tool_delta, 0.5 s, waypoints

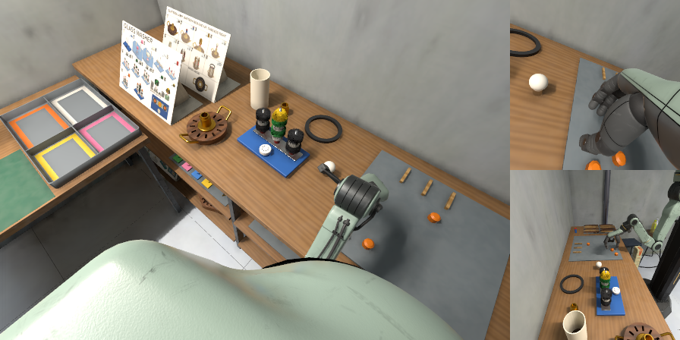R 291 646 339, -4 99 14, 87 -3 49, 48, tips 20 20 149, 31 88 150, 8 87 150, -14 48 79. Base. Camera 767, 0 82 57, 100 0 0

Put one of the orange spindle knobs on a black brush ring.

R339510523506484472495t500504500i500499500m500501500r500500500
